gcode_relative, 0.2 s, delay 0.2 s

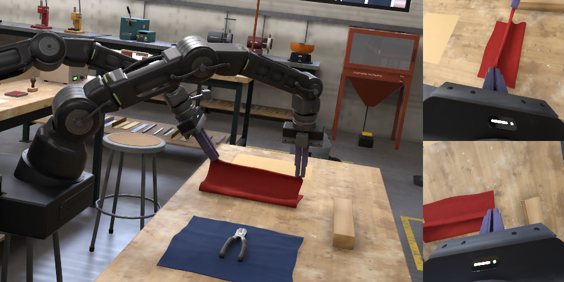R 440 -728 95, 25 -6 -97, -4 -100 5, 4. L 457 -468 96, 20 -58 -79, -98 -4 -22, 4. Camera -1219 -763 530, 96 18 -22, 20 -97 11

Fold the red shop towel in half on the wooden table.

T1 G91 G1 X11.5 Y0.1 Z-15.4 A-0.2 B0.5 C0.1 S5.8
T2 G91 G1 X10.9 Y-0.7 Z-15.4 A0.2 B-0.3 C-0.1 S6.0
